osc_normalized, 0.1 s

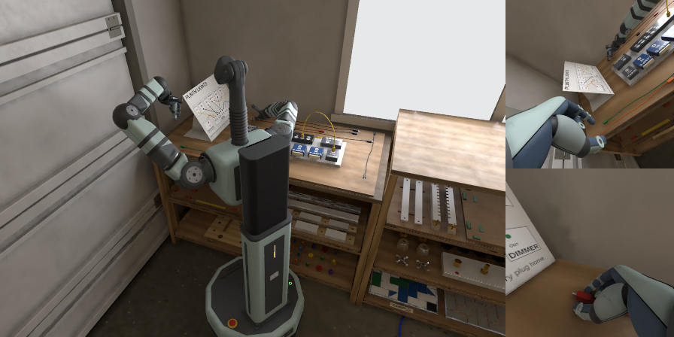R 687 -523 23, 63 35 -69, 49 -87 0, 11, tips 14 23 105, 13 55 105, 6 37 62, -9 34 56. L 480 65 308, 0 0 -100, -71 70 0, 13, tips 13 -21 104, 13 -57 105, 5 -37 62, -9 -34 55. Base. Camera -861 578 996, 67 -46 -58, -59 -81 -3

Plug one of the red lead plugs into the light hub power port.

[0.000, 0.000, 0.000, 0.000, 0.000, 0.000, 0.93, 0.000, 0.000, 0.000, 0.000, 0.000, 0.000, 0.000, 0.000, 0.000, 0.000, 0.000, 0.000, 0.000, 0.000, 0.000, 0.000, 0.000, 0.000, 0.67, 0.000, 0.000, 0.000, 0.000, 0.000, 0.000, 0.000, 0.000, 0.000, 0.000, 0.000, 0.000, 0.000, 0.000, 0.000]
